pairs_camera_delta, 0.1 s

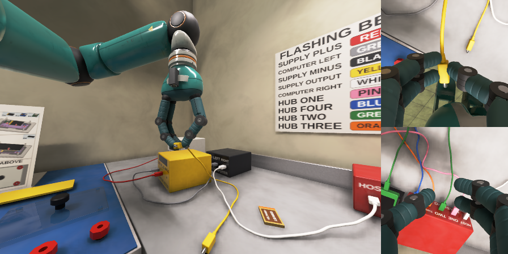R 361 -23 78, 0 100 0, -92 0 40, 21, tips 0 -19 146, 12 19 147, -12 19 147. L -20 28 258, -2 100 -9, 92 -2 -38, 5, tips 0 11 145, 12 -11 146, -12 -12 146. Base. Head 36 0. Camera 191, 0 -100 0

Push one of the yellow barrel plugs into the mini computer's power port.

R: position x=+0 y=+0 z=+0 grip=+1 thumb thumb_x=+0 thumb_y=+0 thumb_z=+0 index index_x=+0 index_y=+0 index_z=+0 middle middle_x=+0 middle_y=+0 middle_z=+0 | L: position x=-2 y=-27 z=+9 rotation rx=-3.1 ry=-8.6 rz=+0.5 grip=-5 thumb thumb_x=+0 thumb_y=-11 thumb_z=-5 index index_x=+0 index_y=+8 index_z=-4 middle middle_x=+0 middle_y=+9 middle_z=-4 | base forward=+0 left=+0 turn_left=+0.0 | head pan=-0.1 tilt=+0.0
